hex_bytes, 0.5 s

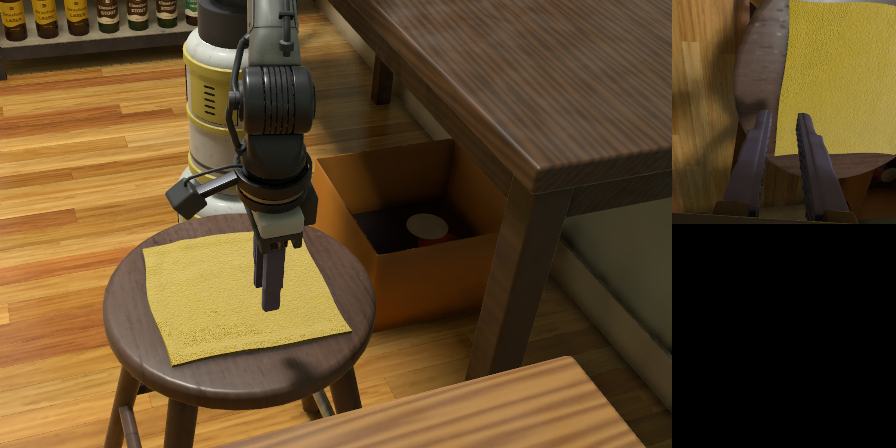R -33 565 633, -2 99 14, -33 -14 93, 21. Camera 1137, 4 60 80, 100 -7 0

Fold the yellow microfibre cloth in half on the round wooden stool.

8067F496E800800800BC1
